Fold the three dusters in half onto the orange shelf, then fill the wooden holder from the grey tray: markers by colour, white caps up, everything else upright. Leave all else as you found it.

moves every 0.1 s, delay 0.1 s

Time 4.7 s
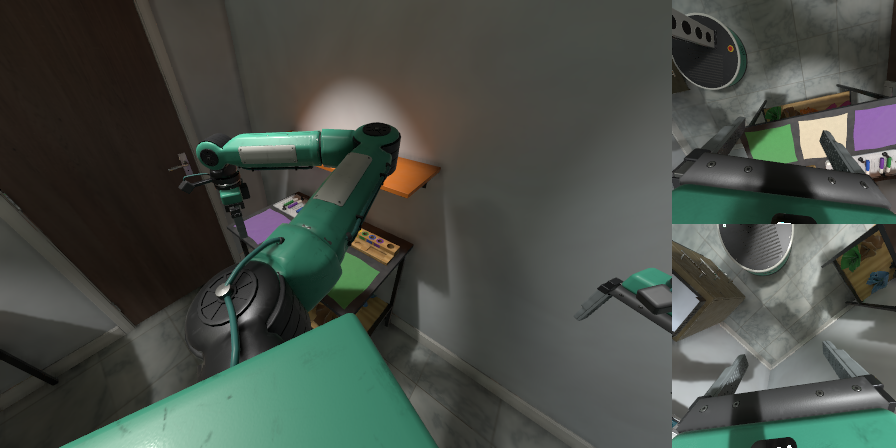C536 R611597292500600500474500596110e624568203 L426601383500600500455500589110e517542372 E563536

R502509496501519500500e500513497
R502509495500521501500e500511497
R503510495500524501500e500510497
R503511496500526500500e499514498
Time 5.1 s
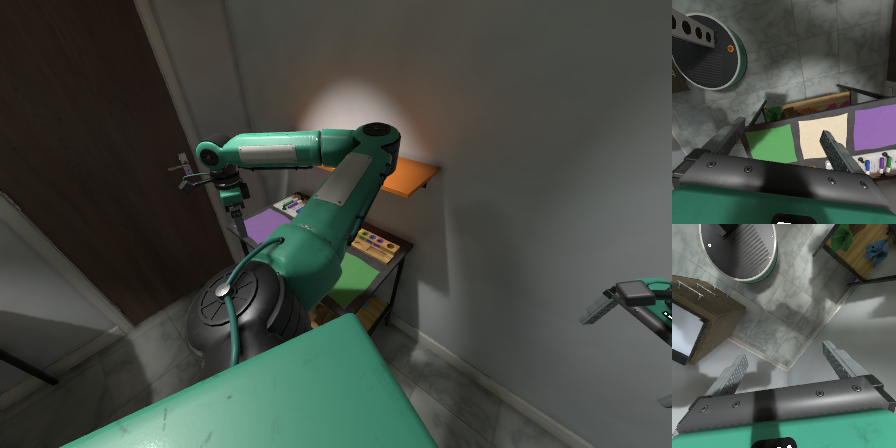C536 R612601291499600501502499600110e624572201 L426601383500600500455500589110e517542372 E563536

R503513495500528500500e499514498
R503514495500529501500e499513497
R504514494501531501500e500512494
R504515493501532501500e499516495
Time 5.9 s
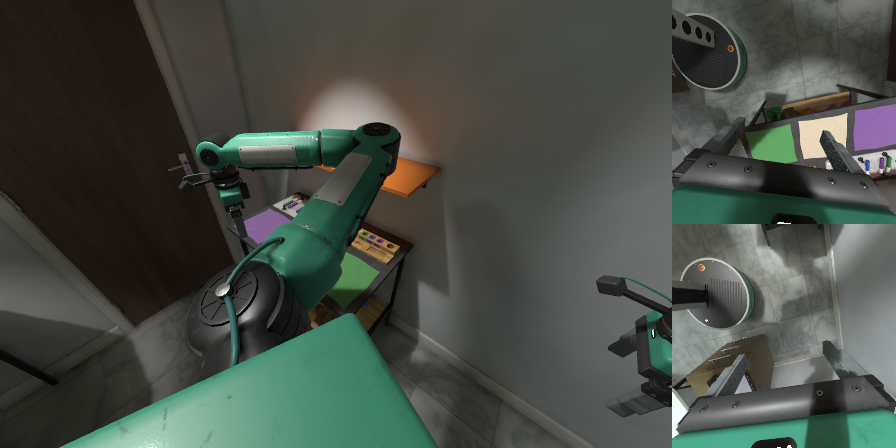C536 R615614287499600502580500560110e623585196 L426601383500600500455500589110e517542372 E563536

R503518492500538501500
R503518492500539501500
R502518491499539501500
R502519491499540501500
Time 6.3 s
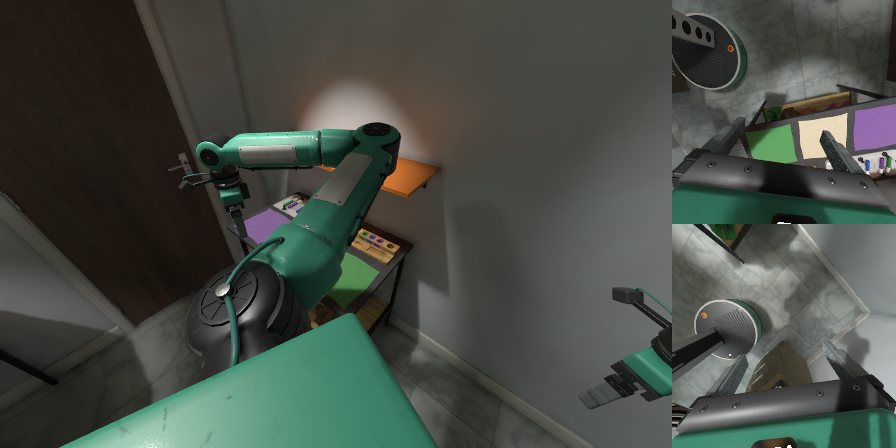C536 R617622285498600502600502509110e622591193 L426601383500600500455500589110e517542372 E563536

R502519491499540501500
R502519490500540501500
R502518490500540500500
R502518490499540500500
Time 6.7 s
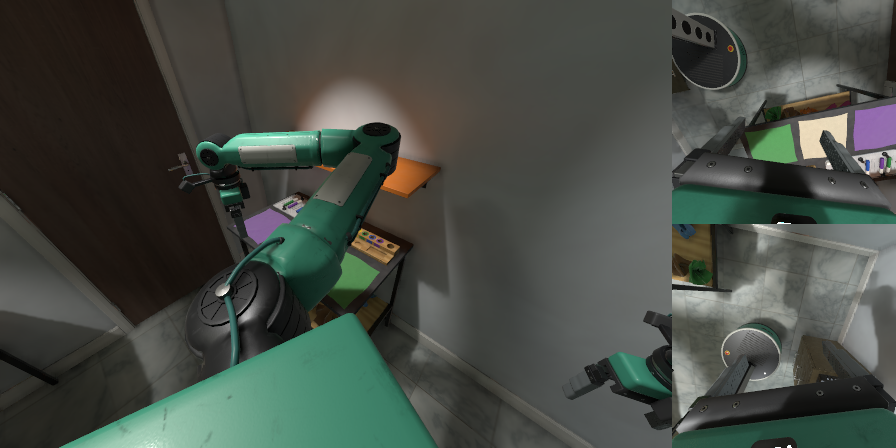C536 R618630281498600503588503453110e621598189 L426601383500600500455500589110e517542372 E563536

R501518490499540501500
R500519490499539501500
R500518489499538500500
R500517489499537500500e495513492
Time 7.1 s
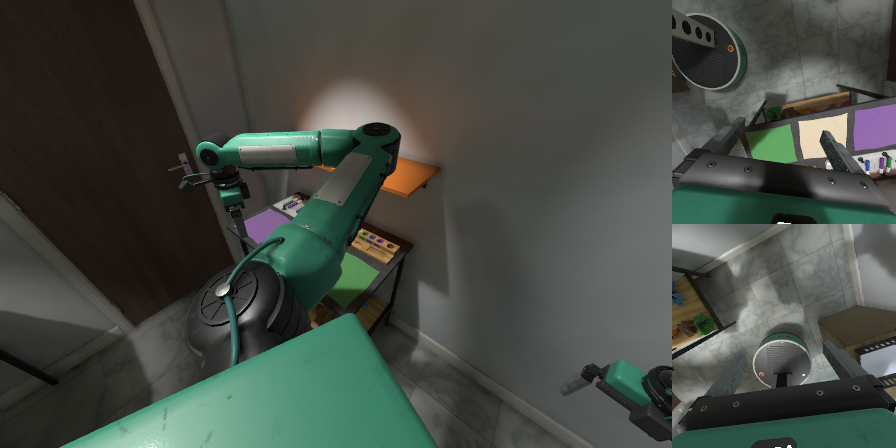C536 R619638278498600502549502413110e618605185 L426601383500600500455500589110e517542372 E563536

R500517490500537500500e496511492
R500516490500535500500e495512492
R500516490499534501500e495512493
R500514490499533501500e495511493
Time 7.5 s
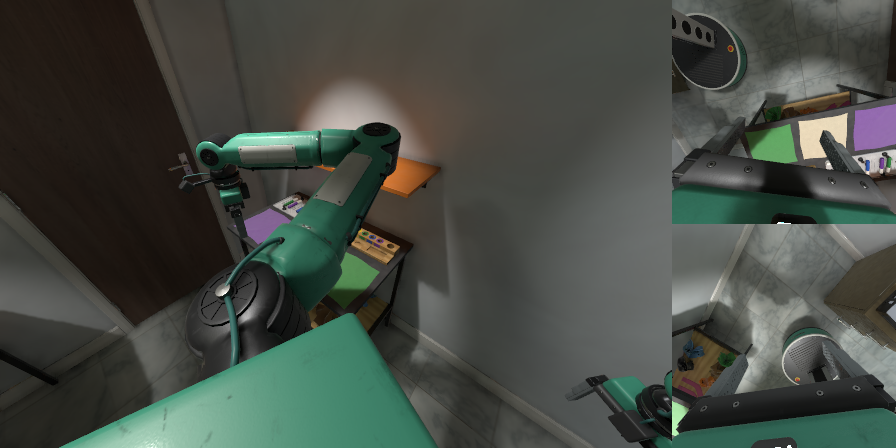C536 R619645274499600502499502400110e616610181 L426601383500600500455500589110e517542372 E563536

R499514490499531500500e495510493
R499513490499529500500e495509493
R499513491499528500500e495509494
R499512491500527500500e495509494
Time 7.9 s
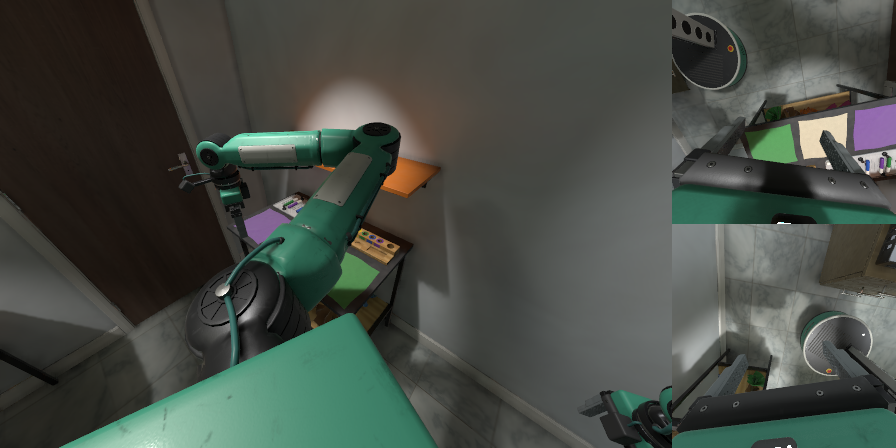C536 R619651271499600501456500410110e614614178 L426601383500600500455500589110e517542372 E563536

R499510492500524500500e495508495
R499509492500522500500e496507496
R499508493499520499500e496506497
R499508494499518499500e497506497
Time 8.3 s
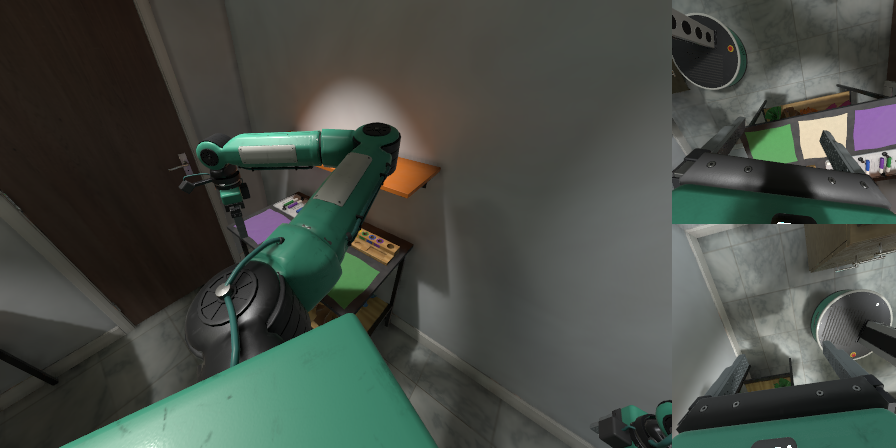C536 R619656268499600501428500431110e612617175 L426601383500600500455500589110e517542372 E563536

R499506495500515500500e497504497
R499506494500513500500e497504497
R499504495500511500500e498503498
R499503496500509500500
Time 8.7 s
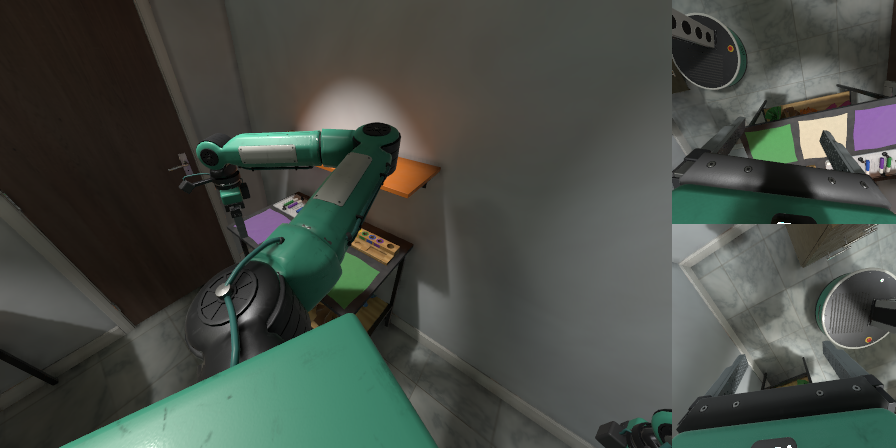C536 R618659266500600500415500448110e611619174 L426601383500600500455500589110e517542372 E563536

R499502497500506500500
R499501497500504500500
hold
hold
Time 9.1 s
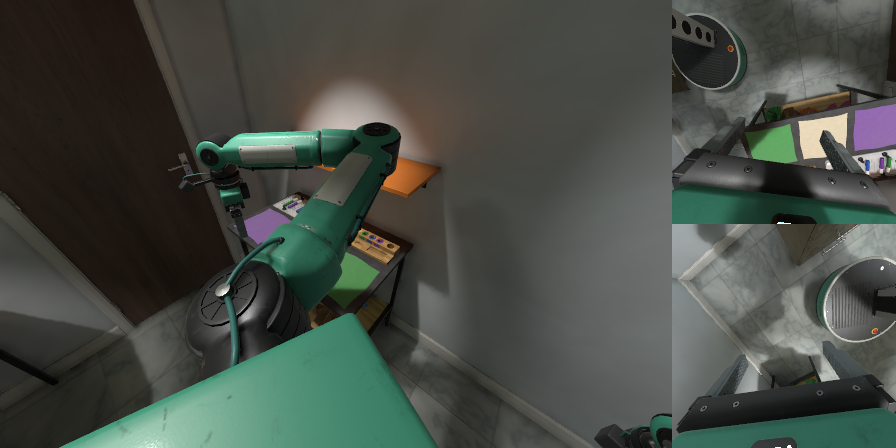C536 R618660265500600500410500455110e611620173 L426601383500600500455500589110e517542372 E563536

hold
hold
hold
R499498498
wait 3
